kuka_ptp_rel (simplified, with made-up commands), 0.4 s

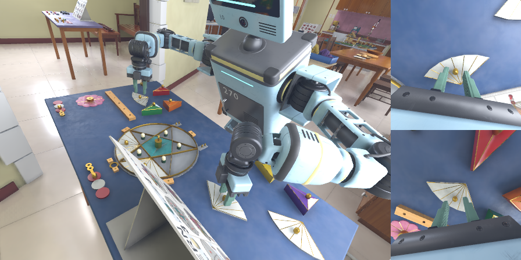R joints 125 82 -92 123 -89 90 -4, 405 -396 48, 0 0 -100, -71 71 0, 34. L joints 118 58 -88 113 -92 90 25, 477 286 28, 0 0 -100, 50 87 0, 34. Torso joints 339. Base. Camera 811 449 495, -58 -57 -58, -76 63 14

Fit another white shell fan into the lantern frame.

L: PTP_REL {A1 -0.59, A2 -0.09, A3 -0.24, A4 -0.11, A5 -0.58, A6 -0.56, A7 -0.01}
